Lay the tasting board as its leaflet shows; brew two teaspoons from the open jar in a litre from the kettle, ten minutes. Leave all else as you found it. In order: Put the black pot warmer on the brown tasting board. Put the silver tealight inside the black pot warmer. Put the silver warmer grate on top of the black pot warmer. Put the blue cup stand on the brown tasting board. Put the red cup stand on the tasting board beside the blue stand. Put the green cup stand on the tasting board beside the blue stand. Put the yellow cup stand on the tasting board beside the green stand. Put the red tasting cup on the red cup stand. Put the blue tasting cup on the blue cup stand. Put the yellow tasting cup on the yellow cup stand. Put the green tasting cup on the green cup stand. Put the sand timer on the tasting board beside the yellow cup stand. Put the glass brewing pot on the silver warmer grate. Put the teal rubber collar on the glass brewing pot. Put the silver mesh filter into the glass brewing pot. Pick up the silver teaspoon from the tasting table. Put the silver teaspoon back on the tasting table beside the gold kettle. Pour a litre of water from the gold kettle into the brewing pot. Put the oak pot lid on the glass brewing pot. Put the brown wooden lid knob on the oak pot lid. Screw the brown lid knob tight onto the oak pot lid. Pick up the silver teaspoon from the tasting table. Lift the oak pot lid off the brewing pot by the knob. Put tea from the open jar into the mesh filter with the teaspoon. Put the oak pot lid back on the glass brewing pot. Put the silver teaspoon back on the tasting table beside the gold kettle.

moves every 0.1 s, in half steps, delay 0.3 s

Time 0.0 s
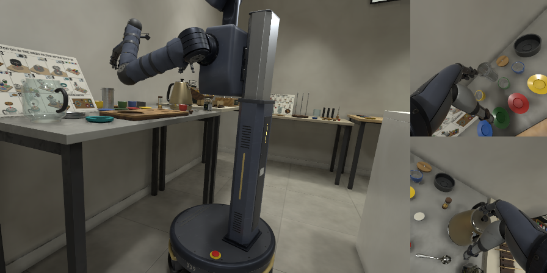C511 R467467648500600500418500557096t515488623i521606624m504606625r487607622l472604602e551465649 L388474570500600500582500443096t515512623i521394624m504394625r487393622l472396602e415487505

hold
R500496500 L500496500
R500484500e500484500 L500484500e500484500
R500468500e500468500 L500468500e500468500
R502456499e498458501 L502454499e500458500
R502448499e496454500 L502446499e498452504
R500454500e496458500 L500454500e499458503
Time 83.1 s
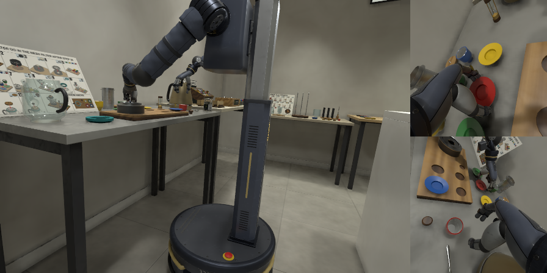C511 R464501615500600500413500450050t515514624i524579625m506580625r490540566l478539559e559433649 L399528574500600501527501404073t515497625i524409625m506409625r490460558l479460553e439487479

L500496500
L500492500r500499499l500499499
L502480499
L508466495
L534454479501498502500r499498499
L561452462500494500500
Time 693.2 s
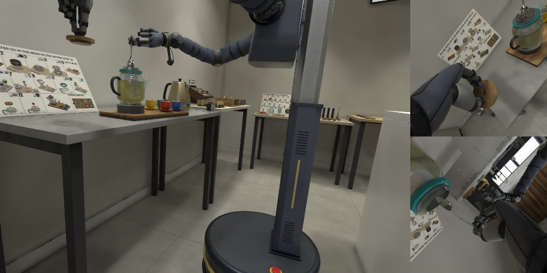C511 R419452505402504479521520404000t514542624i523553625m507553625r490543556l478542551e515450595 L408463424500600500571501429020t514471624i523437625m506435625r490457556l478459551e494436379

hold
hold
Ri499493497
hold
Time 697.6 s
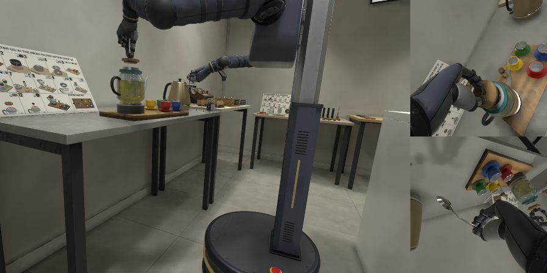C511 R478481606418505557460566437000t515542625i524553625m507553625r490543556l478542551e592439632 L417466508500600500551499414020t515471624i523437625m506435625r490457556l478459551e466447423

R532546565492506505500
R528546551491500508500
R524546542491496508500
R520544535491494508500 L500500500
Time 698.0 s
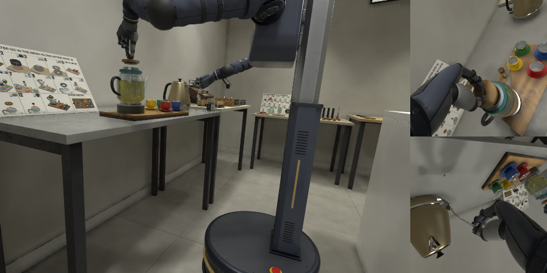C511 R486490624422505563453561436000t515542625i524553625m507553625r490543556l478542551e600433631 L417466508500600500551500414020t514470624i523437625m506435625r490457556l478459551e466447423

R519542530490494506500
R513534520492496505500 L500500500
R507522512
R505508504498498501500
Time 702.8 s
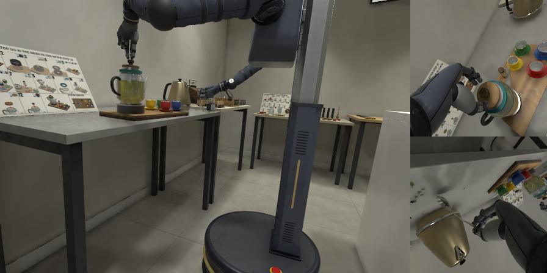C511 R492503633419506558453552429000t514542624i524553625m507553625r490543556l478542551e602434630 L418464506500600500551500414046t515484624i524423625m507422626r490460566l478461560e467446421

L552496418499494498500
L551498420499494498500
L551498420501494497500
L553498419501494497500
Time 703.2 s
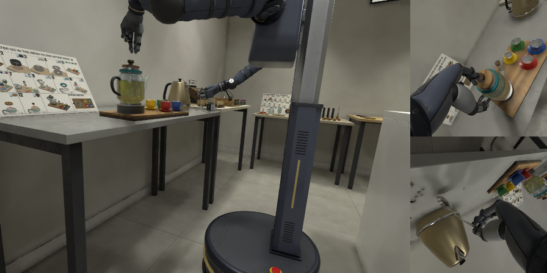C511 R492503633419505558453552429000t514542624i524553625m507553625r490543556l478542551e602434630 L429461489499600500554500416046t515484624i524423625m506422626r490460566l478461560e474446404

L554498417499494498500
L552498418500494500500
L552498418500494500500
L553498419499494498500
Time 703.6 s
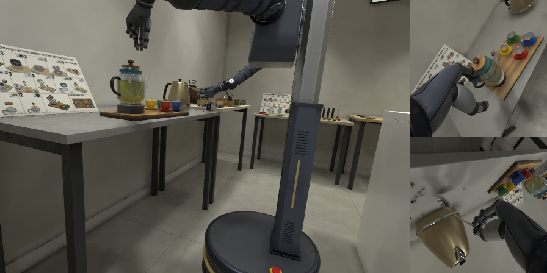C511 R492503633419506558453552429000t514542624i524553625m507553625r490543556l478542551e602434630 L439461474500600500558500419046t515484624i524423625m506422626r490460566l478461560e484443390

L551498420499494498500
L549498424e616380455
L540498437502496499500
R500500500 L526498455502496499500
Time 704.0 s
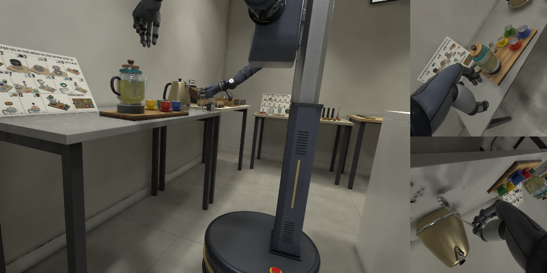C511 R492503633419505558453552429000t514542624i524553625m507553625r490543556l478542551e602434630 L452461454500600500562500422046t515484624i524423625m506422626r490460566l478461560e511421369

L515500474499498498500
hold
L499500498
L499500498
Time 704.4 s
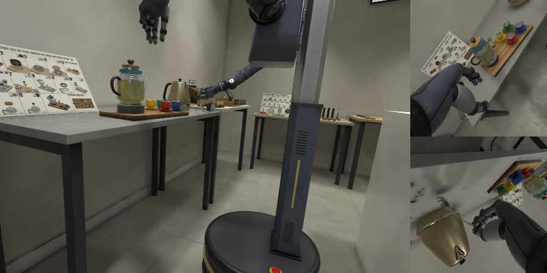C511 R492503633419505558453552429000t514542624i524553625m507553625r490543556l478542551e602434630 L459460443500600500564500423046t515484624i524423625m506422626r490460566l478461560e527406366

hold
hold
R500502500502502499500
R499506498507504496500
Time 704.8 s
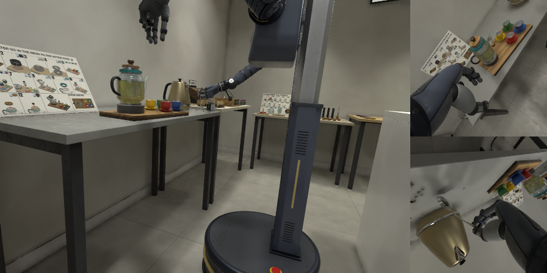C511 R492503633419506558453552429000t514542624i524553625m507553625r490543556l478542551e602434630 L459460443500600500564500423046t515484624i524423625m506422626r490460566l478461560e527406366

R497512495512508493500
R496516493515512490500
R497518495515510490500
R498516497512506493500
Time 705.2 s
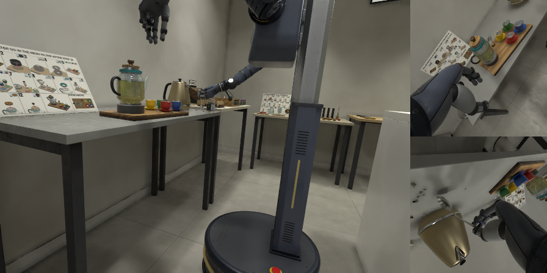C511 R492504633420505560452555432000t514542624i524553625m507553625r490543556l478542551e601434630 L459460443500600500564500423046t515484624i524423625m506422626r490460566l478461560e527406366

R499510498
R502508499502502499500
hold
R500502500
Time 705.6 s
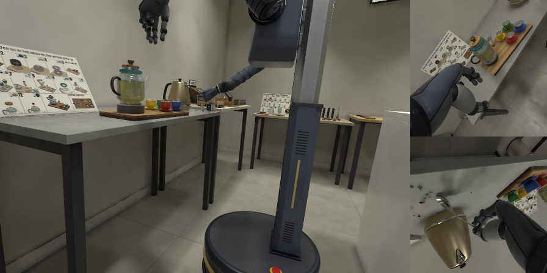C511 R491508632424504565452564440000t514542624i524553625m507553625r490543556l478542551e599439630 L459460443500600500564500423046t515484624i524423625m506422626r490460566l478461560e527406366

hold
R500500500
hold
hold
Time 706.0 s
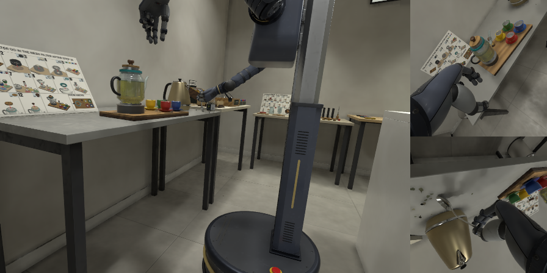C511 R491509632425504566451564441000t514542624i524553625m507553625r490543556l478542551e599440630 L459460443500600500564500423046t515484624i524423625m506422626r490460566l478461560e527406366

R502500503
R503500505
R506500510499500498500
R509500514
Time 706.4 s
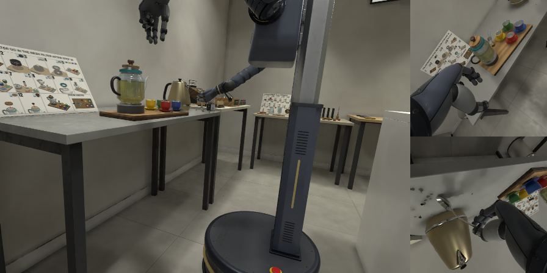C511 R491509633425504566451564441000t514542624i524553625m507553625r490543556l478542551e599440630 L459460443500600500564500423046t515484624i524423625m506422626r490460566l478461560e527406366

R508500516
R509500518
R509500518
R508500516
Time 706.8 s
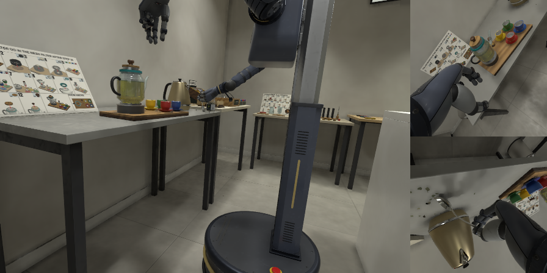C511 R493509635425505566452564441000t514542624i524553625m507553625r490543556l478542551e600438630 L459460443500600500564500423046t515484624i524423625m506422626r490460566l478461560e527406366

R509500518
R511500517
R511500517
R511500517
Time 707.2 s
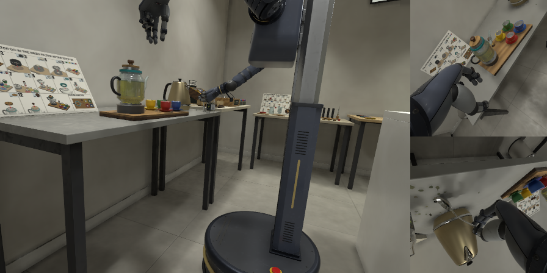C511 R495509639425504566452564440000t514542624i524553625m507553625r490543556l478542551e600437630 L459460443500600500564500423046t515484624i524423625m506422626r490460566l478461560e527406366

R508500516
R507500515
R507500512
R504500507
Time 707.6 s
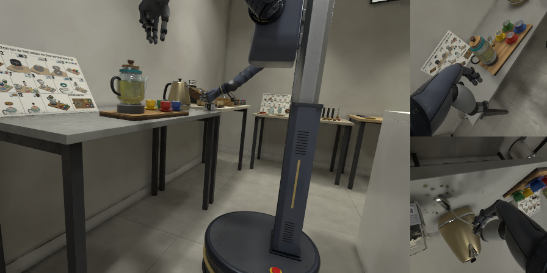C511 R497509643425504566452564441000t514542624i524553625m507553625r490543556l478542551e602434630 L459460443500600500564500423046t515484624i524423625m506422626r490460566l478461560e527406366

R502500503
hold
hold
hold
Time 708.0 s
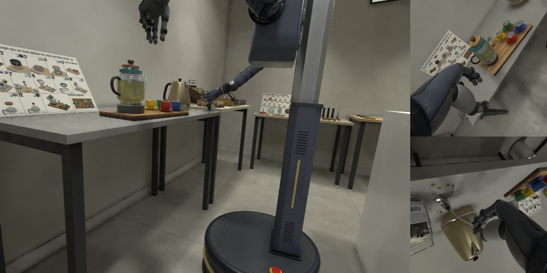C511 R498509645425505566452564440000t514542624i524553625m507553625r490543556l478542551e602434630 L459460443500600500564500423046t515484624i524423625m506422626r490460566l478461560e527406366

hold
hold
hold
R501498502
